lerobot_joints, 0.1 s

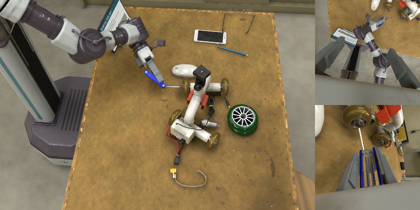R joints 44 6 -78 60 -62 -109 -78, 560 -185 850, 57 -73 -37, 3 -44 90, 36. L joints 146 -15 -140 76 -30 66 -166, 510 -71 1290, 0 0 -100, 0 -100 0, 104. Torso joints 835. Camera 629 -891 1896, -6 50 -86, 100 8 -2
{"right_j1.pos": 43.6, "right_j2.pos": 6.1, "right_j3.pos": -78.1, "right_j4.pos": 59.7, "right_j5.pos": -62.3, "right_j6.pos": -109.2, "right_j7.pos": -78.5, "right_grip.pos": 35, "left_j1.pos": 145.8, "left_j2.pos": -14.9, "left_j3.pos": -139.7, "left_j4.pos": 75.9, "left_j5.pos": -29.8, "left_j6.pos": 65.8, "left_j7.pos": -166.4, "left_grip.pos": 100, "t1.pos": 835.0}

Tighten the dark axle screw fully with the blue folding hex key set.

{"right_j1.pos": 44.0, "right_j2.pos": 5.9, "right_j3.pos": -78.5, "right_j4.pos": 59.2, "right_j5.pos": -62.2, "right_j6.pos": -108.8, "right_j7.pos": -78.5, "right_grip.pos": 0, "left_j1.pos": 145.8, "left_j2.pos": -14.9, "left_j3.pos": -139.7, "left_j4.pos": 75.9, "left_j5.pos": -29.8, "left_j6.pos": 65.8, "left_j7.pos": -166.4, "left_grip.pos": 100, "t1.pos": 835.0}
